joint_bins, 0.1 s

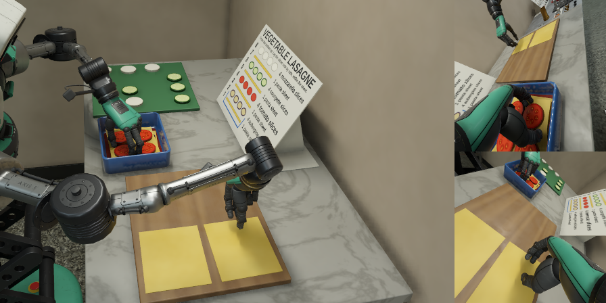R joints 103 47 -75 53 107 -96 -78, 611 -348 66, -1 -18 -98, 4 98 -18, 27, tips 15 26 124, 24 68 126, 6 68 126, -10 41 65, -21 39 59. L joints 90 51 -75 134 69 -66 31, 409 21 33, 0 -1 -100, -61 79 -1, 57, tips 15 -11 124, 23 -83 125, 6 -83 125, -10 -40 65, -22 -40 57. Torso joints 158. Base. Camera 317 -1045 771, 28 77 -57, 95 -30 6

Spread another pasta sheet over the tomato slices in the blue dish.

128 128 128 128 128 128 128 73 128 128 128 128 128 128 128 128 128 128 128 128 128 128 128 128 128 128 128 128 128 128 158 128 128 128 128 128 128 128 128 128 128 128 128 129 129 129 128 128 128 128
